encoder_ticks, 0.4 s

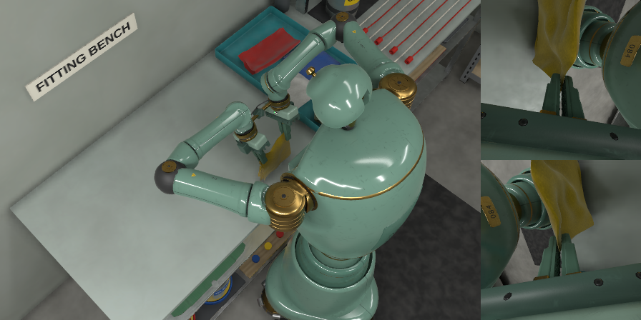R joints 97 30 -99 119 133 -90 23, 343 -62 906, -42 12 -90, 91 -1 -42, 5. L joints 94 29 -97 118 134 -93 24, 342 60 906, -43 -12 -90, -90 1 43, 5. Torso joints 287. Base. Camera -161 704 2330, 34 -36 -87, -72 -69 1
3152,2387,916,3397,3565,1025,2311,5,3122,2382,946,3393,3567,988,2326,5,287,0,0,2048

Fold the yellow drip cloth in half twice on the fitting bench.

3120,2371,918,3282,3570,995,2228,7,3092,2360,947,3274,3567,960,2245,7,287,0,0,2048
